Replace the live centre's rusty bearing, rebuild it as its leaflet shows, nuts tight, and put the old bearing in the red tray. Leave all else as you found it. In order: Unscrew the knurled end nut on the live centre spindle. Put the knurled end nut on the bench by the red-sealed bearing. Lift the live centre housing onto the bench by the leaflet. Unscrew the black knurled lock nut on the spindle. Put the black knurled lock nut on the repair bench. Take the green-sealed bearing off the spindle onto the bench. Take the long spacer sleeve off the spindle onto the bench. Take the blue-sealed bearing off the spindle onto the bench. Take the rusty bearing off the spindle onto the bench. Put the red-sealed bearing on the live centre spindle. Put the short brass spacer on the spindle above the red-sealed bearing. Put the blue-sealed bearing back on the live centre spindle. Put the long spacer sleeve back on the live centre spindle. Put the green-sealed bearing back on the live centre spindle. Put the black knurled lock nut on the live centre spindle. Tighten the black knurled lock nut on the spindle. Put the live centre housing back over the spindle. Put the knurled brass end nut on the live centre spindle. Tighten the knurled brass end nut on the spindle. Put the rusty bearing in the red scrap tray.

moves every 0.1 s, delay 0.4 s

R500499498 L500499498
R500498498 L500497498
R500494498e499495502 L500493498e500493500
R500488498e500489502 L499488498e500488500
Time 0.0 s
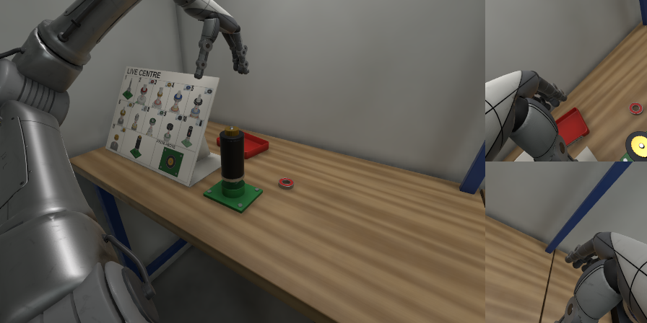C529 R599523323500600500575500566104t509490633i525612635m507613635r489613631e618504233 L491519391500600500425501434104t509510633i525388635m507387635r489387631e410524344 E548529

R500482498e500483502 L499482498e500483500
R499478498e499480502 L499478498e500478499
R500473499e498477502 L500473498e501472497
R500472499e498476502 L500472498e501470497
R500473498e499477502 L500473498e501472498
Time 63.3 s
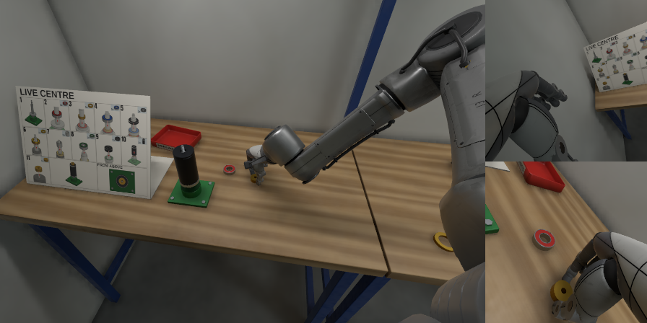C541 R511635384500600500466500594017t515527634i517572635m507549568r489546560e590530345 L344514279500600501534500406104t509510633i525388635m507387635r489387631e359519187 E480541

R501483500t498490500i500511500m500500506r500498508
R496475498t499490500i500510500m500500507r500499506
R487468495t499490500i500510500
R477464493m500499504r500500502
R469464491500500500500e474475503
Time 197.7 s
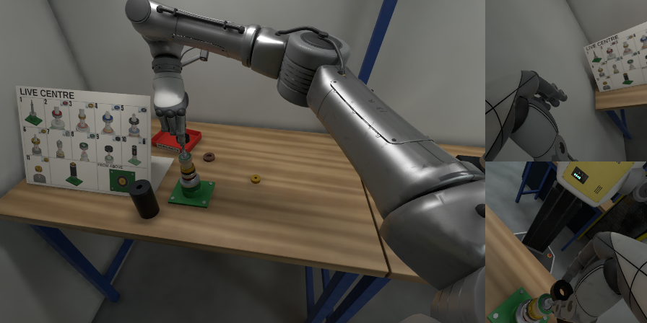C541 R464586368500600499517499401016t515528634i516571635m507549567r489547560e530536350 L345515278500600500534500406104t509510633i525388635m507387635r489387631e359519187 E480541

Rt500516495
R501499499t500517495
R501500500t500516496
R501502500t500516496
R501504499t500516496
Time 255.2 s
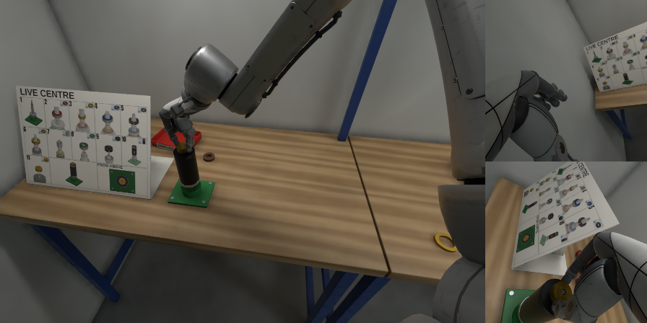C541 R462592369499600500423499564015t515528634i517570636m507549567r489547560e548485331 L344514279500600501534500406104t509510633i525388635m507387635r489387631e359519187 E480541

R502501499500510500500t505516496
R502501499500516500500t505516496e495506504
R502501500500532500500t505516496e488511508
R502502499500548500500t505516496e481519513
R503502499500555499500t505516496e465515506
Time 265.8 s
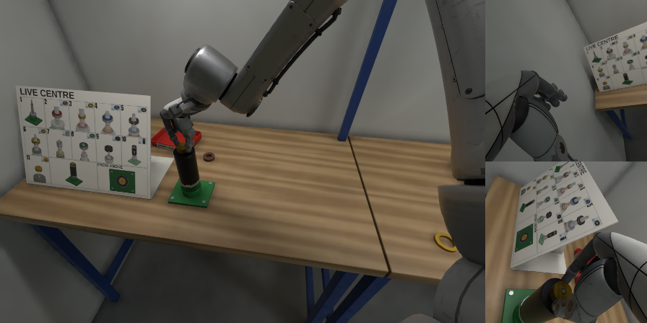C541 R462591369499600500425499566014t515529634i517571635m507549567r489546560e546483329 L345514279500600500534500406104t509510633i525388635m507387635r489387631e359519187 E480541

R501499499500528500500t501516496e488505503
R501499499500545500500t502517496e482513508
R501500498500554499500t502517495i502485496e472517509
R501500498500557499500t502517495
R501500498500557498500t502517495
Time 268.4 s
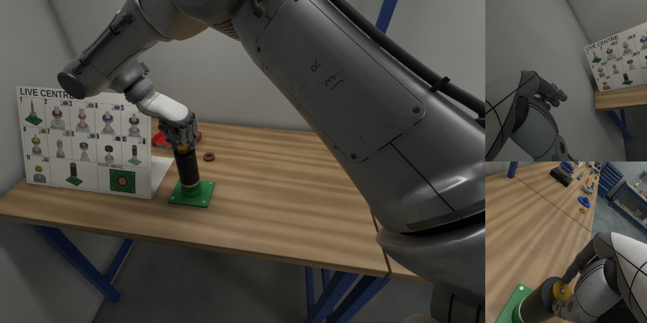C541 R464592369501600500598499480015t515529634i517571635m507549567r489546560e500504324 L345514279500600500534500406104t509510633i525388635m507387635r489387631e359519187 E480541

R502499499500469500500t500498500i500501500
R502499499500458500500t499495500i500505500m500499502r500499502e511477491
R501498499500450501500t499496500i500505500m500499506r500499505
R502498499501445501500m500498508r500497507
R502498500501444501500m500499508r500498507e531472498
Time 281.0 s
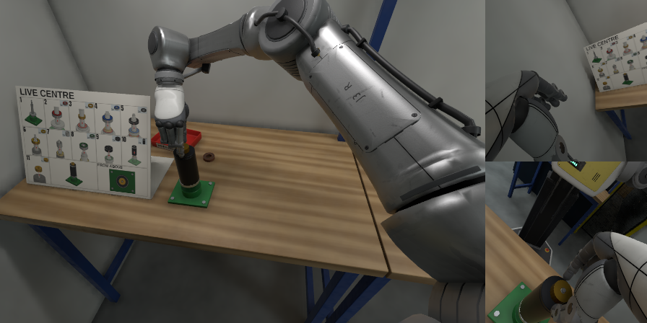C541 R463592368500600500523500403024t514523634i516579635m507547580r489543571e519525344 L345514278500600501534500406104t509510633i525388635m507387635r489387631e359520187 E480541

hold
Rt501503500i500497500
Rt501507500i500493500
Rt502510500i500491500
Rt500501500i500499500
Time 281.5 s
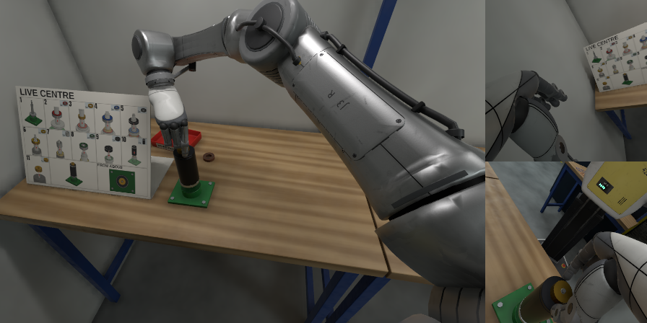C541 R463592368500600500534500406024t514523634i516579635m507547580r489543571e517525343 L345514278500600500534500406104t509510633i525388635m507387635r489387631e359520187 E480541

Rt500505499i500495499m500500499r500500499
Rt501512497i502489497m500500496r500500497
Rt501516495i502485495
Rt501515496i502486496m500500497r500500497
R502499498500504500500t502517496i502484496m500500497r500500497
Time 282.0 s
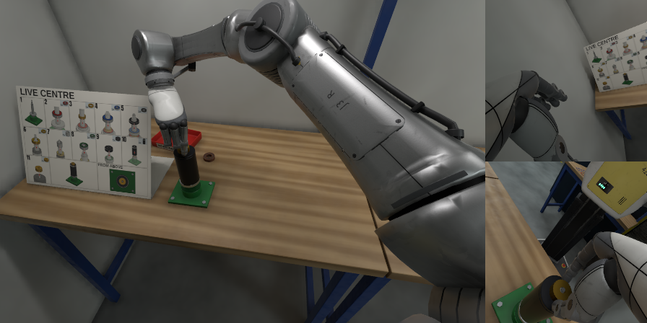C541 R463592368500600500534500406016t515528634i517573635m507547580r489543571e517525343 L345514278500600500534500406104t509510633i525388635m507387635r489387631e359520187 E480541

R502498498500512500500t501517496m500500497r500500497
R502499498500522500500t502517496m500500497r500501497e512498504
R502499499500531500500t501518495m500500497r500501497
R502499499500540501500t501518495i501486496m500500497r500501497
R503499499500549501500t501518495m500500497r500501497
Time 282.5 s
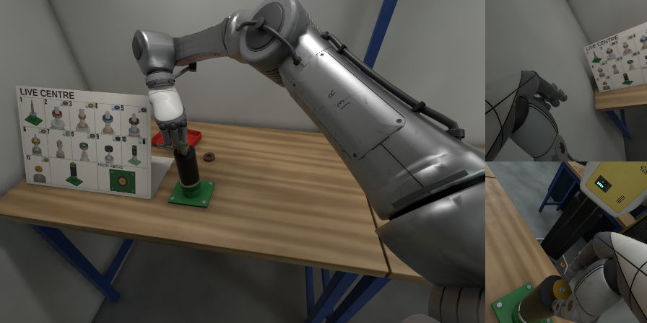C541 R463592368501600500527500404014t515529634i517571635m507548574r489543566e519525344 L345514278500600501534500406104t509510633i525388635m507387635r489387631e359520187 E480541

R503499499500555501500t502518495m500500497e552479505
R503499499500557501500t502518495m500501498r500501498
R502498499500557502500t502518495r500502499
R502499498500557502500t502518495
R502499498501557501500t502518495e531468486
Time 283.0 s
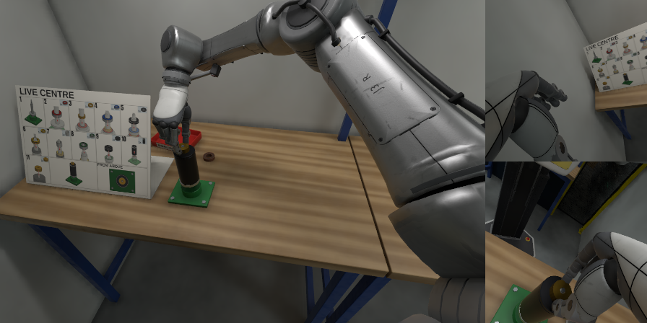C541 R462592368501600500446501416014t515529634i516571635m507548569r489545561e538517347 L345514278500600500534500406104t509510633i525388635m507387635r489387631e359519186 E480541

R502499498501557501500t501518495
R501499497501557501500t501518495
R500499497500557501500t501518495
R499497497501549502500t501518495
R500498497502535501500t501518495e472472477
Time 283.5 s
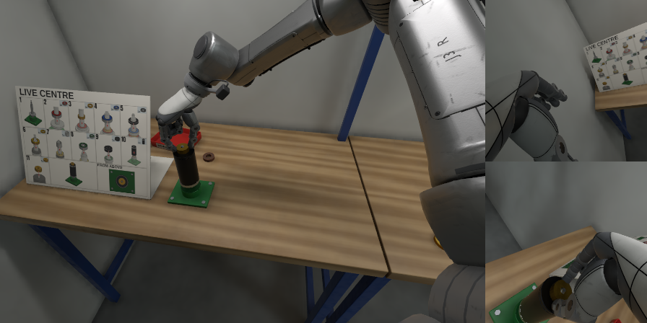C541 R462592368501600500400501491014t515529634i516571635m507548568r489547560e555501341 L344514278500600500534500406104t509510633i525388635m507387635r489387631e358520187 E480541

R501499498501523500500t501518495
R503500498501519498500t501519495e482490489
R501499498501518499500t501518495
R501499498501518499500t501518495
R500499499501524500500t501517495i503485495e475492488
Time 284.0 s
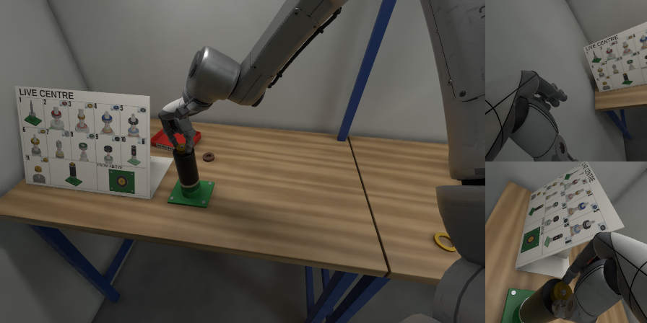C541 R462592369499600499420499561014t515529634i516571635m507548568r489547560e545484329 L344514278500600500534500406104t509510633i525388635m507387635r489387631e359519187 E480541

R500499499501538500500t501517495e470495489
R500499499501550500500t501518495e468503495
R500499498500556499500t501519495i502486496e471514505
R500499498500557499500t501518495e473525513
R501499497500557498500t501518495e464524507
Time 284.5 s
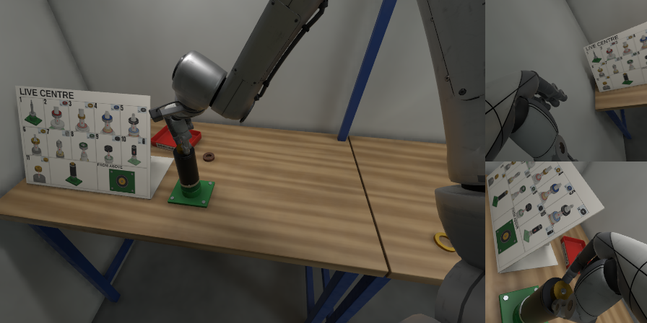C541 R462592369498600500454499589015t515529634i517570635m507548568r489547560e536480324 L344514279500600500534500406104t509510633i525388635m507387635r489387631e359519187 E480541

R501499498500557498500t501518495
R500499498500557498500t501518495
R500499498500557499500t501518495
R501500498500557499500t501517495e460529498
R501500498500557499500t501516495i502484495e461530497
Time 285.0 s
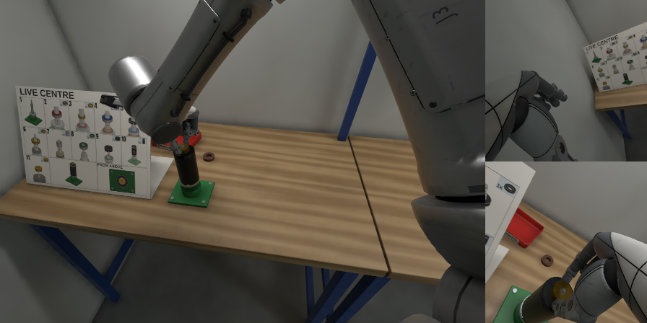C541 R463592369499600500550500587014t515529634i517571635m507548568r489547560e521489326 L344514279500600500534500406104t509510633i525388635m507387635r489387631e359519187 E480541

R501500498500557499500t501517495
R501500498499548500500t501517495e472528498
R501500499499527500500t501517495
R500499498500509500500t501517496
Rt501516496
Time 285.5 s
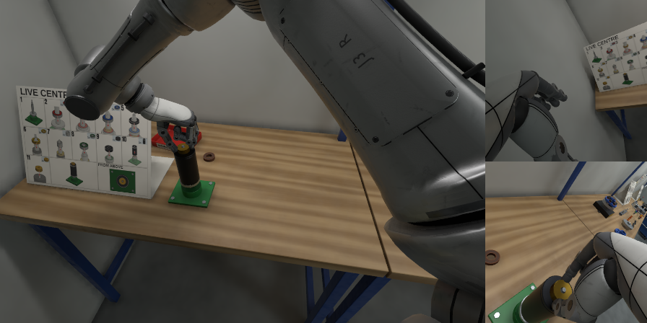C541 R463593369500600501600500503014t515530634i517571635m507548568r489547560e504501325 L345514279500600501534500406104t509510633i525388635m507387635r489387631e359519187 E480541

Rt501516496
R501499499t501517495
Rt501517495
Rt501517496
Rt501517496
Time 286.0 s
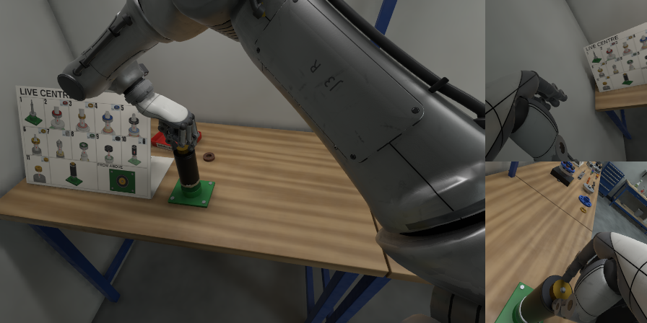C541 R463592369500600500598500479014t515530634i517571635m507548568r489547560e500504324 L345514279500600501534500406104t509510633i525388635m507387635r489387631e359519187 E480541

R502499499t501517496
Rt501517495
Rt501517495
Rt501517495
Rt501514497i501488497
R501499499500499500500t500505499i500495499
R501499499500496500500t500499500i500501500
R501499498500492500500
R501499498500487500500t500499500
R501499499500477500500t500499500i500501500
R502499500500467500500t499497500i500502500
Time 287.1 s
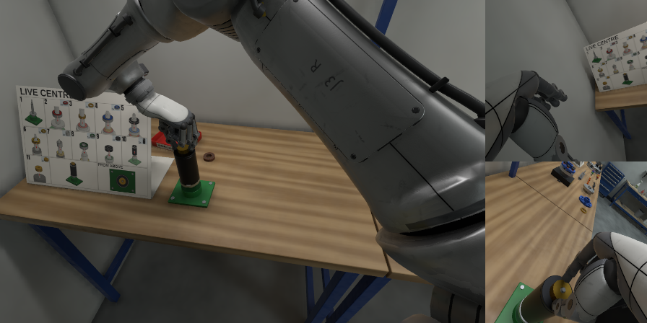C541 R463592369501600500598499482015t515529634i517573635m507548568r489547560e500504324 L345514279500600500534500406104t509510633i525388635m507387635r489387631e359519187 E480541

R502499500500456500500t499494500i500505500m500499503r500499503e512476492
R502499499500448501500t499496500m500499506r500499505
R502498499501444501500i499503500m500500506r500499506
R502498499501444501500i499500500m499500507r500499506e532474498
R502499499500444500500m499500506r500498505e544485511
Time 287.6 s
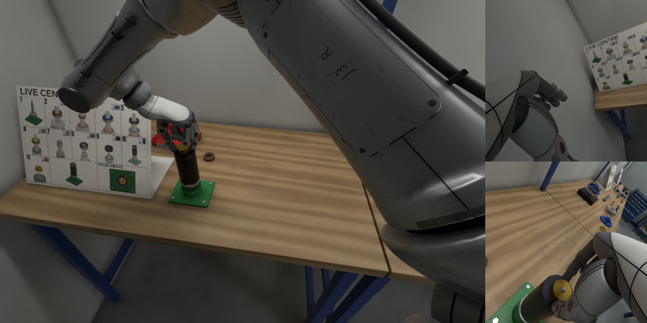C541 R463592369501600500598499520019t515526634i517575635m507548568r489547560e504496322 L345514279500600500534500406104t509510633i525388635m507387635r489387631e359519187 E480541

R502500498499443500500r500498504e559498527
R502500499499443502500m500500502e569509534
R502500500499443502500e571518534
R502500499500444502500m500500501e570525531
R502499500500444502500
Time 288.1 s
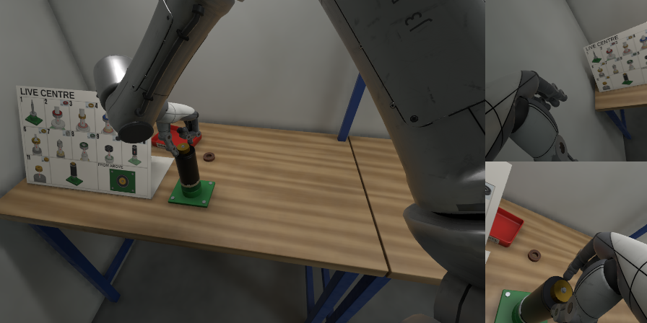C541 R463592369502600501537499593024t514523634i516579635m506547578r489544569e524486326 L345514279500600501534500406104t509510633i525388635m507387635r489387631e359519187 E480541

R502499500499444502500e543512510
R502500500499445501500e519497498
R502499500499458502500
R502498501499474502500
R502498501499484501500
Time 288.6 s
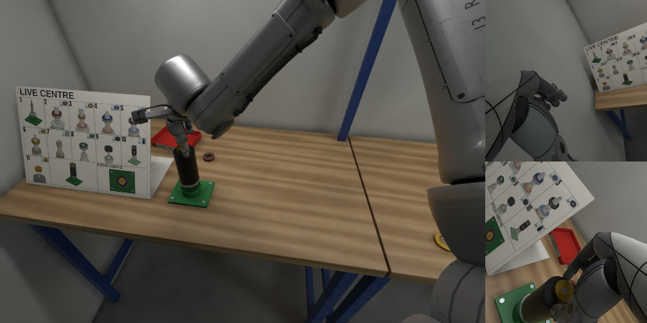C541 R462592368501600501440500580024t514523634i516579635m507547580r489543571e554493337 L345514279500600501534501406104t509510633i525388635m507387635r489387631e358520187 E480541

R502499501500486501500
R501499500500486501500
R500498501500486501500e484498497
R501498500500486500500e495506504
R503501499499482499500e499512509
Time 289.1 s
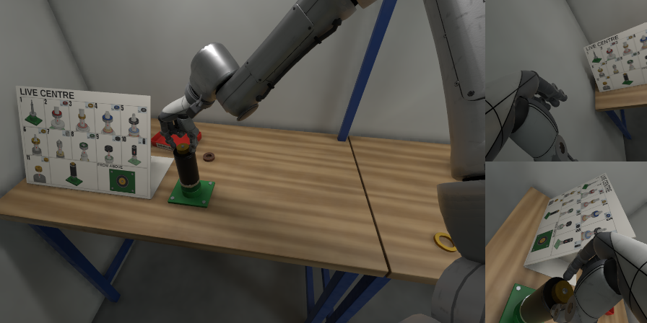C541 R462592368500600500406500534024t514523634i516579635m507547580r489543571e551488333 L344514279500600501534500406104t509510633i525388635m507387635r489387631e359519187 E480541

R502500499499468500500e498522516
R501501499499453500500e497537525
R502501500499445500500e495550531
R503501501499443499500e489559531
R503501502499443499500e477561526
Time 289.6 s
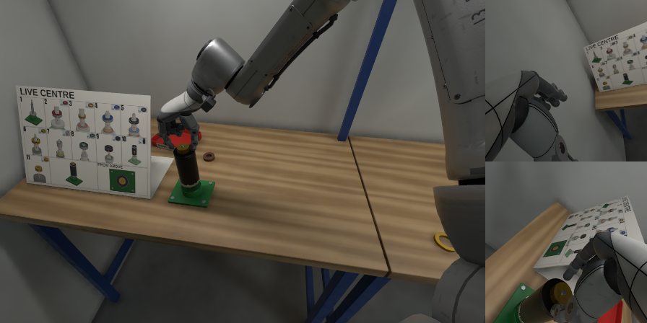C541 R462592368499600501400499497024t514523634i516579635m507547580r489543571e548490335 L345514279500600501534501406104t509510633i525388635m507387635r489387631e359519187 E480541

R503501502499444499500
R501500500499444499500
R500499498500444499500
R500500498500444499500
R500499499500449499500
